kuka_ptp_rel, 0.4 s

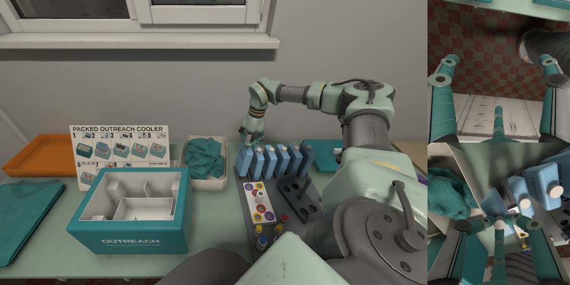R joints 96 74 -110 86 -109 86 -15, 457 -523 211, 5 7 -100, -100 0 -5, 15, tips 0 -15 145, 16 8 145, -11 8 145. L joints -14 133 17 85 -85 112 -119, 413 463 542, 0 0 -100, 0 -100 0, 142, tips 0 82 147, 71 -41 147, -71 -41 147. Torso joints 485. Base. Head -38 41. Camera 92 -54 728, 59 -46 -66, -62 -79 0

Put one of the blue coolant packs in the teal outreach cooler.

R: PTP_REL {A1 8.45, A2 -1.81, A3 2.63, A4 6.71, A5 -4.06, A6 11.98, A7 3.98}
R: GRIP(0.2)
R: SET_index({index_x 0.2, index_y 0.9, index_z 1.0})
L: PTP_REL {A1 -0.06, A2 0.03, A3 0.03, A4 -0.03, A5 0.02, A6 -0.01, A7 0.01}
